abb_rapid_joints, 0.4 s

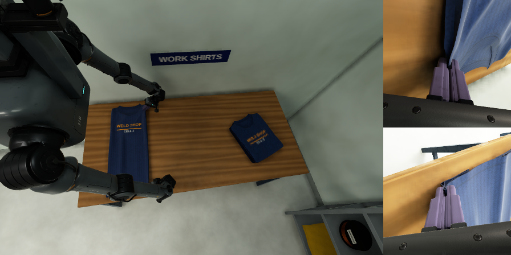R joints 18 5 -9 23 -47 -75 -44, 228 -232 27, -64 0 -77, -77 0 64, 4. L joints 18 15 2 19 -27 -77 103, 227 388 26, -64 0 -76, -76 0 64, 5. Torso joints 741. Base. Camera 383 -415 1271, 14 43 -89, 99 -15 8
T_ROB_R: MoveAbsJ [18.0,5.5,-9.2,22.7,-46.8,-75.4,-43.7], vmax, fine, tool0;
T_ROB_R: g_MoveTo 3.6;
T_ROB_L: MoveAbsJ [18.2,14.6,1.8,19.1,-26.9,-76.9,102.9], vmax, fine, tool0;
T_ROB_L: g_MoveTo 4.9;
Set_torso [741.3];
Set_base [0.0,0.0,0.0];

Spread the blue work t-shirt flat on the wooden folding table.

T_ROB_R: g_MoveTo 21.6;
T_ROB_L: MoveAbsJ [18.9,14.5,1.9,17.9,-26.1,-76.7,101.8], vmax, fine, tool0;
T_ROB_L: g_MoveTo 21.9;
Set_base [0.1,0.0,0.0];
